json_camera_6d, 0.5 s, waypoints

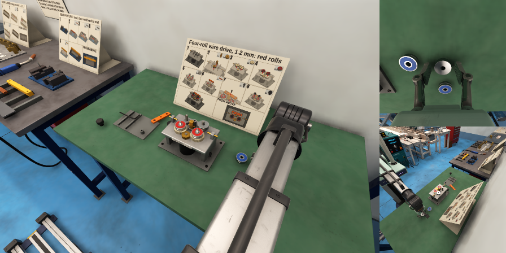R 246 138 583, 3 69 73, 85 37 -38, 54. Base. Camera 546, -2 -69 -72
{"arm": {"position": [0.246, 0.138, 0.583], "rotation": [0.524, -0.629, 0.574, 0.851, 0.367, -0.376], "gripper": 0.054}, "base": [0.000, 0.000, 0.000]}

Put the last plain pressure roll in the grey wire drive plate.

{"arm": {"position": [0.246, 0.138, 0.583], "rotation": [0.524, -0.629, 0.574, 0.851, 0.367, -0.376], "gripper": 0.016}, "base": [0.000, 0.000, 0.000]}
